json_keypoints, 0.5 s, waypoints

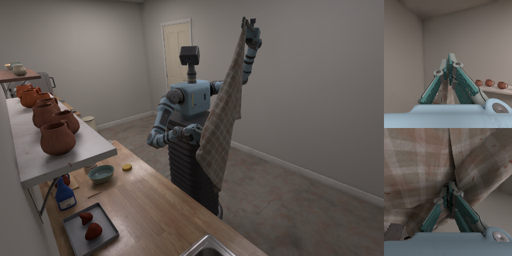R 583 -392 1323, 97 1 25, -25 -13 96, 2. L 495 -85 1748, 31 -87 38, -94 -34 0, 2. Camera 1102 -954 1678, -70 60 -39, 67 74 -4
{"right": {"points": [466.6, -392.9, 1292.5, 585.4, -390.6, 1312.4, 580.0, -393.4, 1333.2]}, "left": {"points": [457.1, 19.7, 1702.4, 484.5, -88.5, 1747.8, 504.9, -81.2, 1747.8]}}

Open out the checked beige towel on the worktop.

{"right": {"points": [463.3, -419.6, 1333.6, 583.6, -423.8, 1337.0, 581.2, -430.1, 1355.8]}, "left": {"points": [457.2, 20.1, 1702.5, 485.4, -87.8, 1748.0, 504.4, -81.0, 1747.9]}}
